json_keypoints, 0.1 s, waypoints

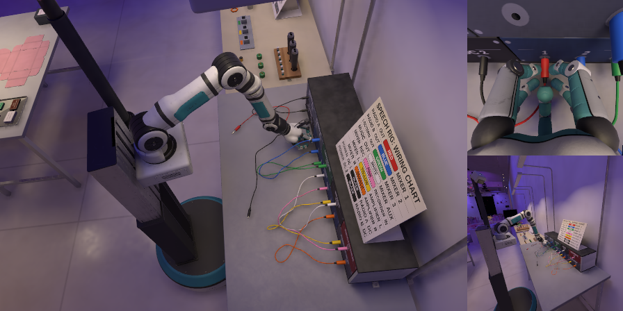R 702 66 892, 65 -12 -75, -70 -47 -54, 27, tips 0 -24 147, 23 -8 147, 11 16 146, 12 -17 93, -18 -6 146. Base. Camera 301 -763 2225, 3 54 -84, 96 -24 -13
{"arm": {"points": [623.3, 80.5, 981.9, 718.3, 77.0, 905.0, 685.3, 54.7, 879.7], "thumb": [0.0, -24.4, 146.9], "index": [22.9, -7.9, 146.6], "middle": [10.9, 15.7, 146.1], "ring": [12.4, -17.2, 93.0], "little": [-18.0, -5.6, 146.0]}, "base": [0.0, 0.0, 0.000]}

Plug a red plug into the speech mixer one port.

{"arm": {"points": [617.6, 82.0, 980.0, 712.4, 78.4, 902.9, 679.6, 56.2, 877.8], "thumb": [0.0, -24.7, 146.8], "index": [22.7, -7.8, 146.6], "middle": [10.9, 15.4, 146.1], "ring": [11.9, -16.7, 93.0], "little": [-17.1, -5.6, 146.0]}, "base": [0.0, -0.1, 0.000]}
